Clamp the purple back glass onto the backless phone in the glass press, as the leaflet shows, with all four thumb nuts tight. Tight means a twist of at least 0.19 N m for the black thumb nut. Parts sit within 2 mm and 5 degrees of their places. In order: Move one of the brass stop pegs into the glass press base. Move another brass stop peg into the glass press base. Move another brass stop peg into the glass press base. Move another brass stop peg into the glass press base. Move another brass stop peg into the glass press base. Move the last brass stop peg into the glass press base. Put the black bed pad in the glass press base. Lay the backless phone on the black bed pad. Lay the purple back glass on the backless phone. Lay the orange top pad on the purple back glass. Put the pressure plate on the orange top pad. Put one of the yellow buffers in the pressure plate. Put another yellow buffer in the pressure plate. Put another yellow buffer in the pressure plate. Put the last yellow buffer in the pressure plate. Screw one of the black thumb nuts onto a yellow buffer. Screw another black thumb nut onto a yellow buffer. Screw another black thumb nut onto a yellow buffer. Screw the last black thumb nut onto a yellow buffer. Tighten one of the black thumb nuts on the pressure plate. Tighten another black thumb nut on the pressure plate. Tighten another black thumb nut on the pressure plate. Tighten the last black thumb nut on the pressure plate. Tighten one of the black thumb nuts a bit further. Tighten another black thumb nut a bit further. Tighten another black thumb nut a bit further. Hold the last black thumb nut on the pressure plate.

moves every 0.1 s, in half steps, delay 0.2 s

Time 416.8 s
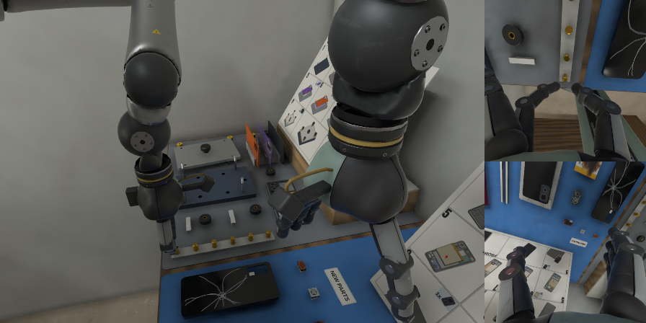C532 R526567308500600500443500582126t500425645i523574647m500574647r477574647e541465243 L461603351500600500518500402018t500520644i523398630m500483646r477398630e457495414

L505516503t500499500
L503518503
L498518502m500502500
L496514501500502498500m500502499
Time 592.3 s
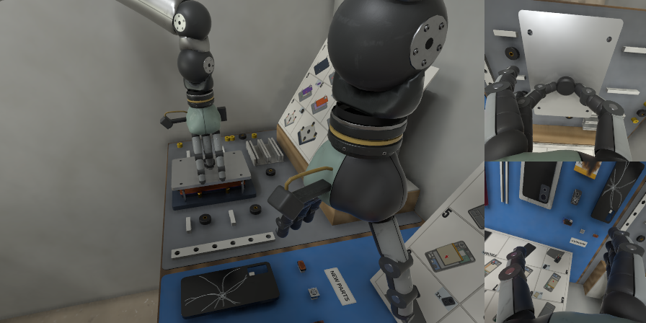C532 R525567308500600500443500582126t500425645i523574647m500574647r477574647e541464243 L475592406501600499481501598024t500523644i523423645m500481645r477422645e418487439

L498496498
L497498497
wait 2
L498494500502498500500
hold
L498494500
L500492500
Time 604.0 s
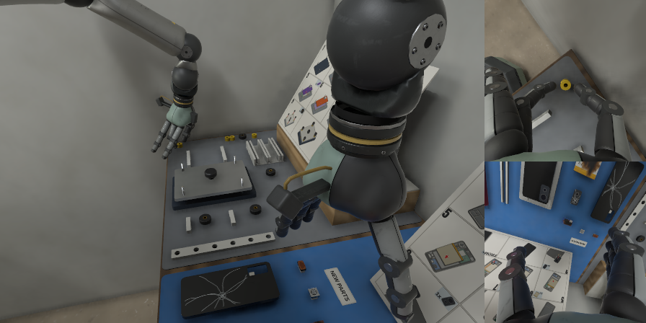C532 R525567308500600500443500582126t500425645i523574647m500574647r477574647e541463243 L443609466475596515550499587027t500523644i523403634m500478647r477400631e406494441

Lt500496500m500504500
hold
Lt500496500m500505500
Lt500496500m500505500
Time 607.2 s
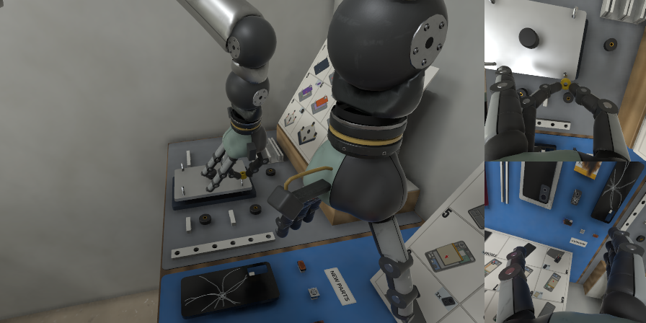C532 R525567308500600500443500582126t500425645i523574647m500574647r477574647e541463243 L497593391493596528597500526009t500515644i523413641m500487646r477416643e459483412

hold
L495498503
hold
hold
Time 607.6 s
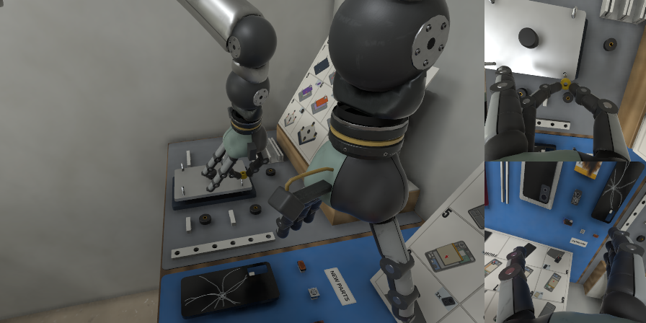C532 R526567308500600500443500582126t500425645i523574647m500574647r477574647e541464243 L497593392493596528597500526009t500515644i523413641m500487646r477416643e459482412

hold
L498500502
L497502505
L496504509
L494504509
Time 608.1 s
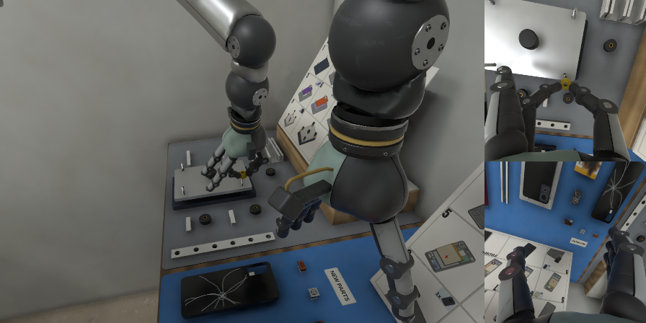C532 R526567308500600500443500582126t500425645i523574647m500574647r477574647e541464243 L497593392493596528597500526009t500515644i523413641m500487646r477416643e459482412

L494506509
L495508505
L495510503
L496510501
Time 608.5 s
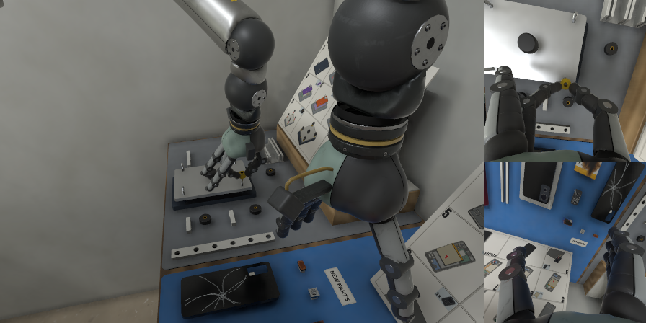C532 R526567308500600500443500582126t500425645i523574647m500574647r477574647e541464243 L496595394493596528597500526009t500515644i523413641m500487646r477416643e458483413

L498510500
L498510500
L498508500
L498508500
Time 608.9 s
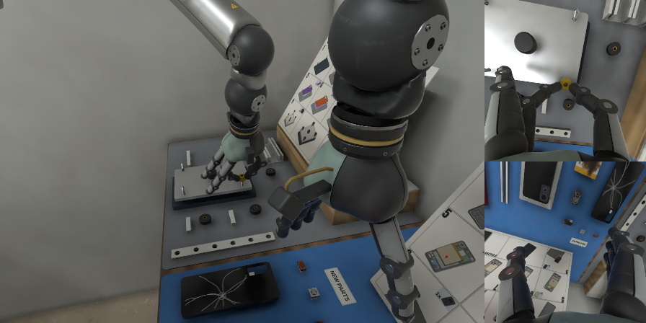C532 R526567308500600500443500582126t500425645i523574647m500574647r477574647e541464243 L496597394493596528597500526009t500515644i523413641m500487646r477416643e458485413

L498510500
L498510500
L496510499
L496510499
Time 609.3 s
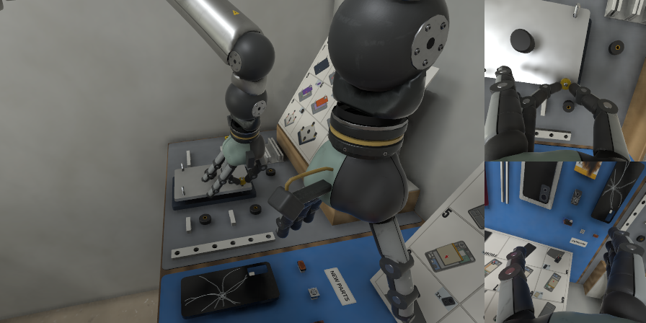C532 R526567308500600500443500582126t500425645i523574647m500574647r477574647e541464243 L496600394493596528597500526009t500515644i523413641m500487646r477416643e458486413

L498508500
hold
L498498500
hold
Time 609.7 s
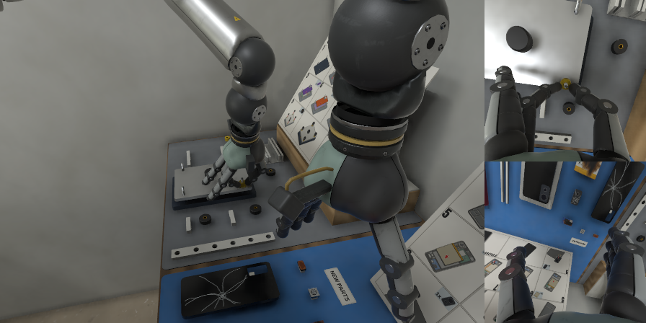C532 R526567308500600500443500582126t500425645i523574647m500574647r477574647e541463243 L496602394493596529597500526009t500514644i523413641m500487646r477416643e459488413

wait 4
Lt500492497i500499499m500512496
Lt500497499i500499500m500505498r500498499
Lt500501500m500500499r500499500
Li500499499m500499500
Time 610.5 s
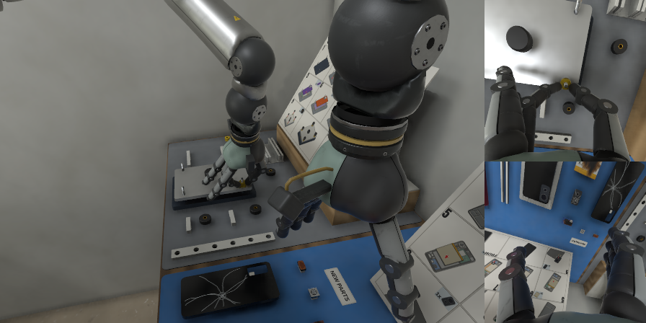C532 R526567308500600500443500582126t500425645i523574647m500574647r477574647e541464243 L496601394493596528597500526009t500514644i523414642m500487646r477416643e459488413

Lt500501500
Lt500501500i500501501m500499500
Lt500503500i500497498m500497500r500497498
Lt500508500i500494496m500493500r500493496
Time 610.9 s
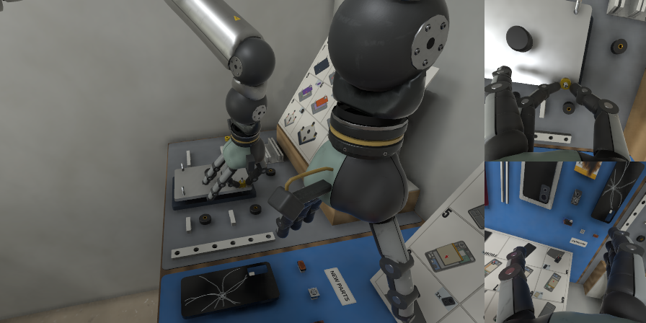C532 R526567308500600500443500582126t500425645i523574647m500574647r477574647e541464243 L496601394493596528597500526013t500516644i523413641m500485646r477416643e459488413

Lt500511500i500493495m500491500r500489493
Lt500511500i500487490m500494500r500490493
Lt500507501i500489492r500492494
Lt500501501i500493495m500498501
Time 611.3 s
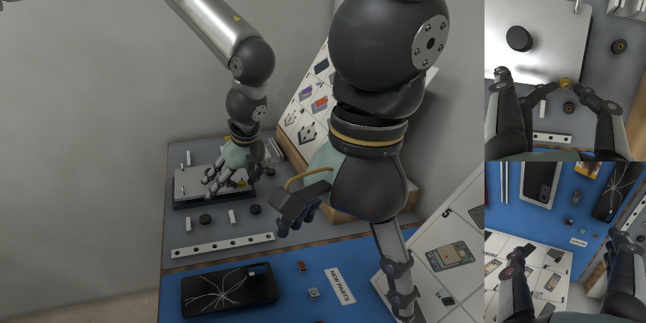C532 R526567308500600500443500582126t500425645i523574647m500574647r477574647e541464243 L496601394493596528597500526026t500523644i523410639m500479646r477408638e459488413

Lt500498501i500496497m500498501r500496497
Lt500497500i500496496r500496497
Lr500496496
L498494500m500498501r500496496
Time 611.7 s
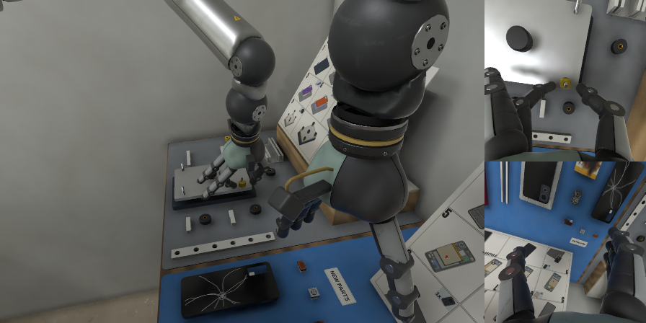C532 R526567308500600500443500582126t500425645i523574647m500574647r477574647e541464243 L496601394493596528597500526031t500526645i523401633m500478646r477403634e459488413

L498488500i500498498
L498478502m500499500r500495496
L498472502t500499500m500502499
L495472513500496500500r500496496
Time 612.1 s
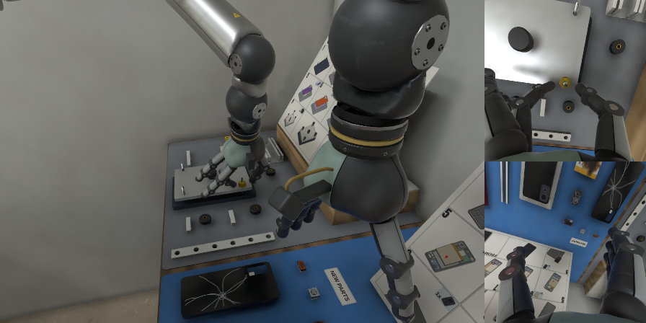C532 R526567308500600500443500582126t500425645i523574647m500574647r477574647e541464243 L496600394493596528597500526031t500525645i523398629m500476647r477403634e459487413

L493476531500490500500r500496497
L488484565500482500500t500499500m500501500
L482492598500472500500
L479498620500468500500
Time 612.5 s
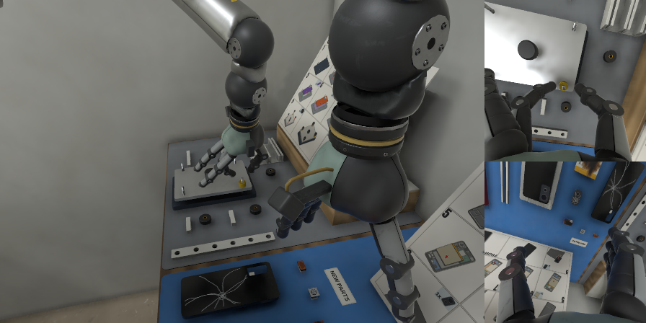C532 R526567308500600500443500582126t500425645i523574647m500574647r477574647e541464243 L496594399491596528595499531029t500524645i523398629m500478646r477400631e456484415

L479502624500466500500
L479502620500466500500
L479500620500468500500e473508521
L480500617500468500500e483508513
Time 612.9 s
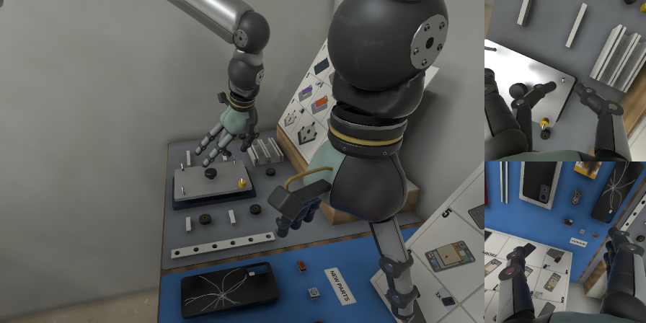C532 R526567308500600500443500582126t500425645i523574647m500574647r477574647e541464243 L491594424484596525585500553028t500524645i523398629m500478646r477397629e446484424

L479502614502466498500
L477514614502468498500
L475526613502468500500
L477532602500470500500
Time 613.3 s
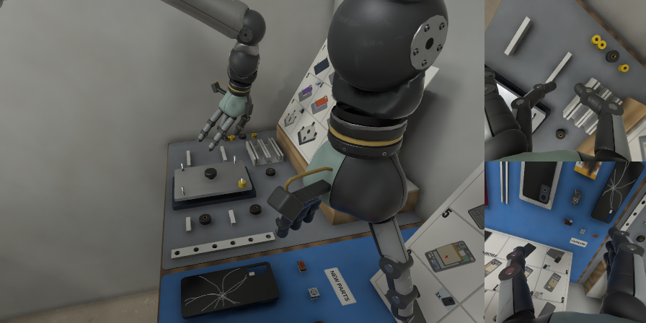C532 R525567308500600500443500582126t500425645i523574647m500574647r477574647e541464243 L487595450479596520569500573028t500524645i523398629m500478646r477397629e441486428

L482532590500474500500e543564464
L487526569502480498500e548562459
L496520538e534550469
L497514512
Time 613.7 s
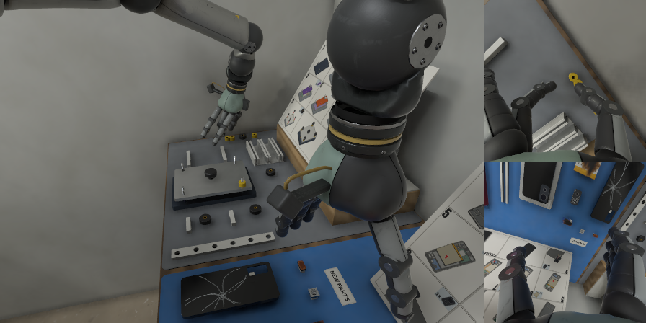C532 R525567308500600500443500582126t500425645i523574647m500574647r477574647e541463243 L483603472474596514552501586028t500524645i523398629m500478646r477397629e446497425

L496508501502500500500
hold
hold
hold
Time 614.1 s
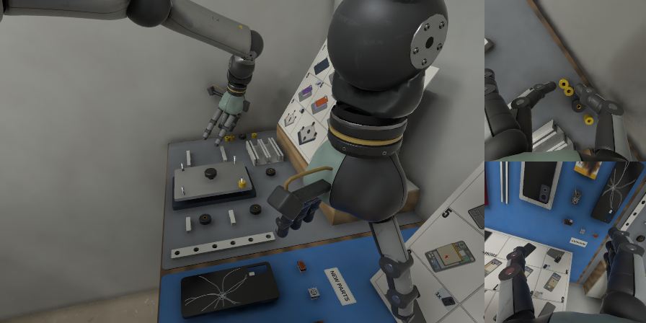C532 R525567308500600500443500582126t500425645i523574647m500574647r477574647e541463243 L483606475474596515549500587028t500524645i523398629m500478646r477397629e450504421

hold
hold
L495496495
L495496493
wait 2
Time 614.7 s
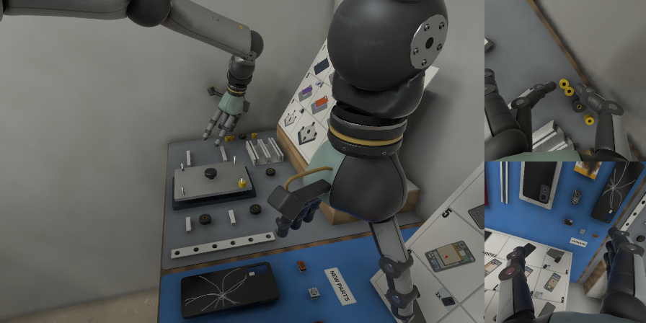C532 R525567308500600500443500582126t500425645i523574647m500574647r477574647e541463243 L483606475474595515549500587028t500524645i523398629m500478646r477397629e450504421

hold
L496504499
L494512501
L494516499e510536482
L494516499e513538480
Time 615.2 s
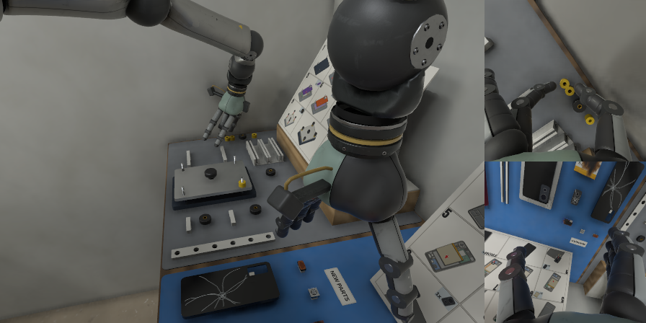C532 R525567308500600500443500582126t500425645i523574647m500574647r477574647e541463243 L483606475474595515549500587028t500524645i523398629m500478646r477397629e450504421

L495514497e511532480
L495510497t500499500m500501500e510524484
Lt500495500m500505500
L495502495
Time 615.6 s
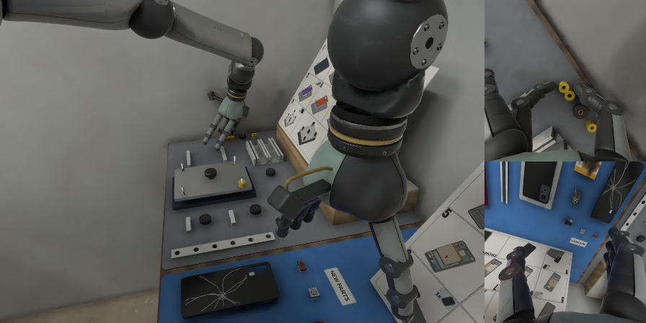C532 R526567308500600500443500582126t500425645i523574647m500574647r477574647e541464243 L483610476474595515549500587028t500524645i523398629m500478646r477397629e451510418

Lm500505500
Lt500495500m500505500
L493498492t500495500m500505500
L492494492t500494500m500505500
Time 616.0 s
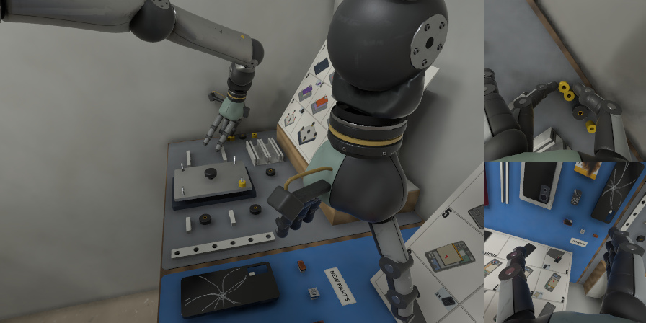C532 R525567308500600500443500582126t500425645i523574647m500574647r477574647e541464243 L483610476474595515549499587022t500522645i523398629m500482646r477397629e452511417

L493492494t500494500m500505500
L495488497t500499500m500501500
L495484495t500496498i500501501m500508497r500502502
L493482492t500492496i500505504m500514493r500506505
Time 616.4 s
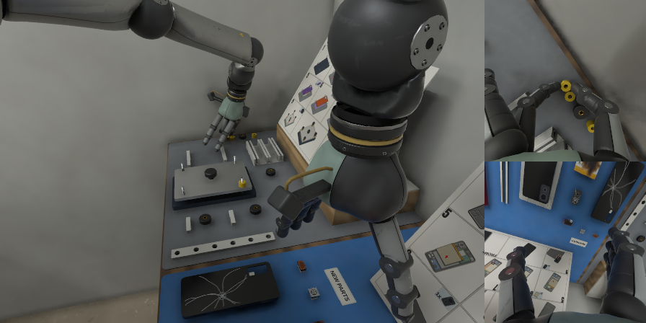C532 R526567308500600500443500582126t500425645i523574647m500574647r477574647e541464243 L483610475474595515549500587014t500518645i523398629m500486647r477397629e451509418

L494480480500510500500t500489495i500506505m500517492
L498476463500522500500i500506505r500506505
L503476441500536500500t500489496i500506505r500506505e452456541
L506478426498548500500i500507505r500506505e451472536
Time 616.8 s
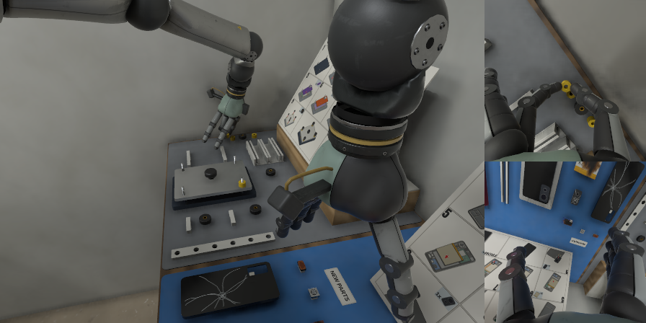C532 R526567308500600500443500582126t500425645i523574647m500574647r477574647e541464243 L482607474475595516552500585011t500517645i523401632m500488646r477401633e447504423

L508476416498554500500i500507505r500507505e455478529
L510472398500564500500i500507504e465468521
L511470384500574500500i500507504
L509470377498578500500i500507504r500504502
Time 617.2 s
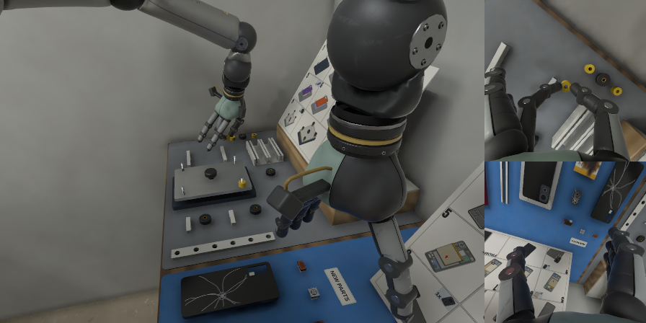C532 R525567308500600500443500582126t500425645i523574647m500574647r477574647e541464243 L484603461480596522574500567011t500517645i523407637m500488646r477407637e435495432

L508468379498578500500i500507504r500504503
L509468383500576502500i500507504r500505503
L509472395500570502500
L507488432498546500500i500504502r500500499
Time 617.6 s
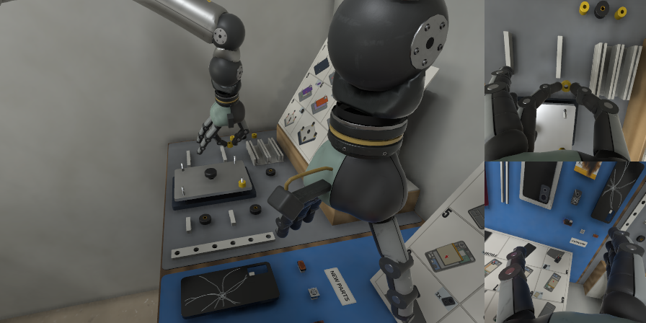C532 R525567308500600500443500582126t500425645i523574647m500574647r477574647e541463243 L487595434498595530599499511011t500517645i523416642m500488646r477413641e431487434

L500504471498518500500r500500499
L497508493r500501500
Lr500505502
L498500500500500500500r500506503
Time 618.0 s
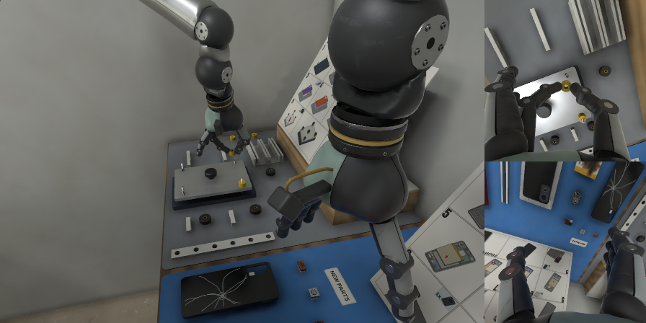C532 R526567308500600500443500582126t500425645i523574647m500574647r477574647e541463243 L489592418508595529597500475011t500517645i523421645m500488646r477416642e432485433

L498498498
L498498500
L499500504
L502502509
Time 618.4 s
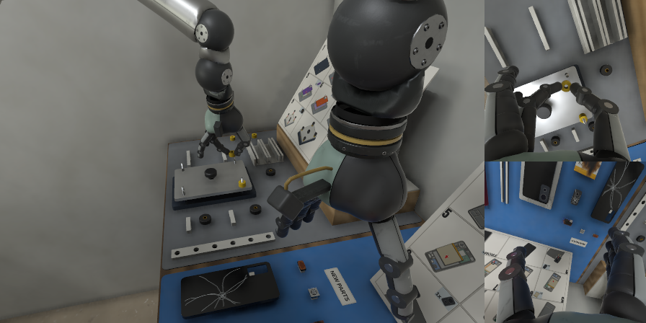C532 R525567308500600500443500582126t500425645i523574647m500574647r477574647e541463243 L489593418508595529597500475011t500517645i523422645m500488646r477421644e432485433

L502504511
L502504511
L500504508
L500504508
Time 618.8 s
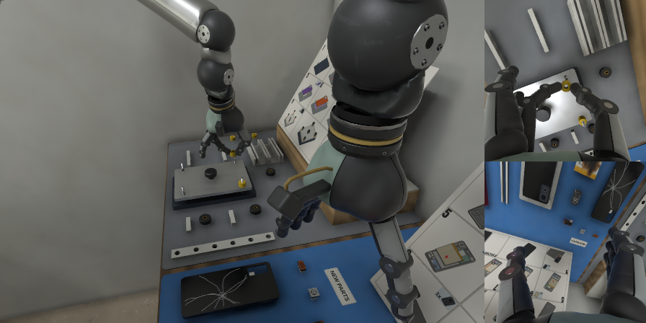C532 R525567308500600500443500582126t500425645i523574647m500574647r477574647e541463243 L489594420508595529597500475011t500517645i523422645m500488646r477422645e432486433

L501506506
L502508502
L500508500
L498508498
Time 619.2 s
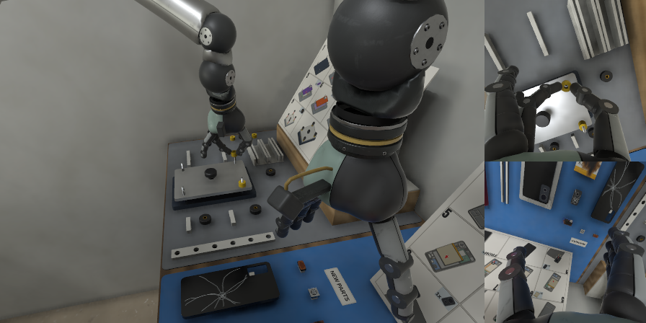C532 R525567308500600500443500582126t500425645i523574647m500574647r477574647e541463243 L490595422507595529597500475011t500517645i523422645m500488646r477422645e432487433

L496510499
L498510500
L498508500
L498508500
